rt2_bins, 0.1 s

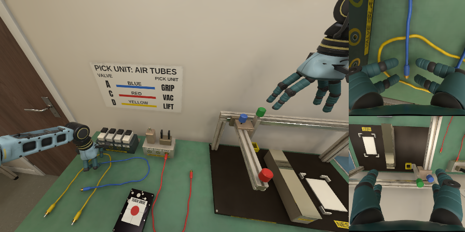R 493 -315 408, 0 0 -100, 0 100 0, 112, tips 19 -66 131, 19 66 131, -19 66 131, -19 -66 131. L 476 422 20, 0 -2 -100, -95 -31 1, 28, tips 19 22 109, 19 -22 109, -19 -22 109, -19 22 109. Base. Camera 139 8 621, 77 7 -63, 9 -100 0

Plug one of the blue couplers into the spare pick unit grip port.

0 128 128 128 128 128 128 0 128 128 128 128 128 128 128 128 128 128 128 128 127 129 124 128 128 128 192 128 128 128 128 128 128 128 128 128 128 128 128 128 128 128
